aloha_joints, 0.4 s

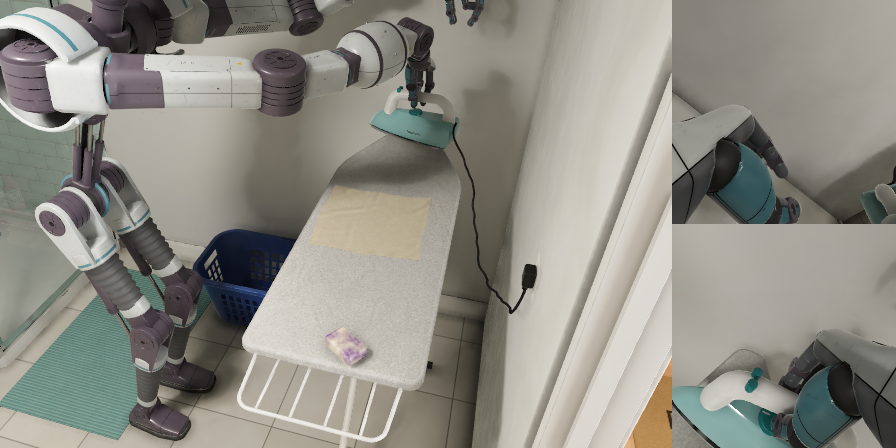R joints 102 -22 -83 42 87 -55 -13, 714 500 1063, 0 0 -100, 28 96 0, 10, tips 21 43 151, 31 73 154, 5 73 154. L joints 89 56 -31 72 62 -89 1, 809 602 1281, 0 -1 -100, -100 0 0, 15, tips 21 -33 153, 23 -82 154, 8 -54 93. Torso joints 512. Camera 911 -1093 1755, -22 78 -59, 96 27 1
[1.561, 0.979, -0.538, 1.256, 1.075, -1.548, 0.018, 0.12, 0.021, -0.033, 0.153, 0.023, -0.082, 0.154, 0.008, -0.054, 0.093, 1.784, -0.388, -1.454, 0.729, 1.520, -0.967, -0.222, 0.08, 0.021, 0.043, 0.151, 0.031, 0.073, 0.154, 0.005, 0.073, 0.154, 0.512]

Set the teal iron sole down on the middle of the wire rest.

[1.558, 0.981, -0.538, 1.263, 1.076, -1.549, 0.021, 0.13, 0.021, -0.033, 0.153, 0.023, -0.083, 0.154, 0.008, -0.054, 0.093, 1.788, -0.375, -1.455, 0.756, 1.516, -0.969, -0.205, 0.00, 0.025, 0.073, 0.139, 0.029, 0.050, 0.144, 0.006, 0.061, 0.149, 0.513]
